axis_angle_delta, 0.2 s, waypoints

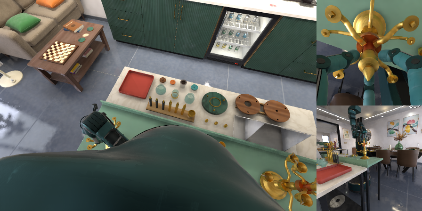R 198 345 1039, 0 1 -100, -14 -99 -1, 35, tips 0 -26 152, 22 13 152, -22 13 151. Base. Camera 91 18 1719, 44 13 -89, 28 -96 0

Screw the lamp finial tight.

position: 0.0 0.0 0.0; gripper: 4.1; thumb: 0.0 -0.3 0.0; index: 0.2 0.1 0.0; middle: -0.2 0.2 0.0
base: 0.0 0.0 0.0
